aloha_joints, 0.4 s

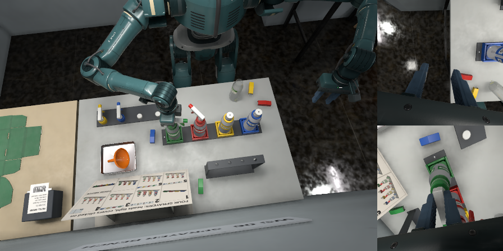R joints 66 47 -61 111 -101 106 159, 426 -207 222, -1 0 -100, -98 18 1, 15. L joints 105 76 -103 109 -88 83 18, 434 374 254, 14 -4 -99, -26 -97 0, 40. Torso joints 440. Base. Camera 749 -167 1021, -34 3 -94, 13 99 -1
[1.832, 1.327, -1.791, 1.897, -1.543, 1.449, 0.307, 0.37, 1.156, 0.821, -1.071, 1.937, -1.765, 1.844, 2.769, 0.14, 0.440, 0.000, 0.000, 0.000]

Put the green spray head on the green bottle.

[1.832, 1.325, -1.791, 1.895, -1.543, 1.449, 0.307, 0.37, 1.148, 0.820, -1.068, 1.936, -1.774, 1.842, 2.848, 0.08, 0.440, 0.000, 0.000, 0.000]
